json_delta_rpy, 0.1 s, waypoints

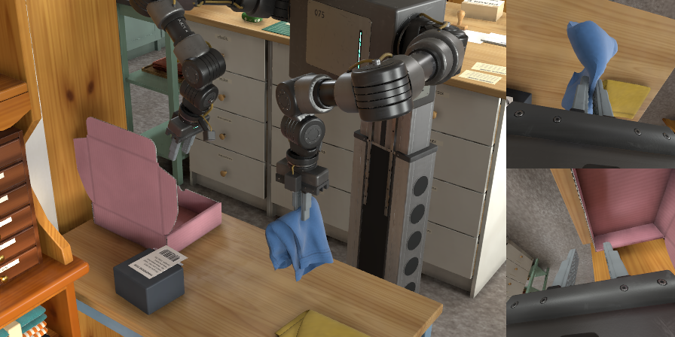R 429 -267 173, 8 -37 -93, 97 22 0, 40. L 411 192 196, 0 2 -100, -21 98 2, 8. Base. Camera 1425 1277 1109, -55 -68 -47, -78 63 0

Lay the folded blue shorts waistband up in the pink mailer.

{"right": {"position": {"x": 0.4, "y": 0.3, "z": -0.2}}, "left": {"position": {"x": -3.3, "y": 11.5, "z": 13.2}, "rotation": {"roll": -0.6, "pitch": -0.2, "yaw": 0.0}, "grip": 0.05}, "base": {"forward": 0.0, "left": 0.0, "turn_left": -0.1}}
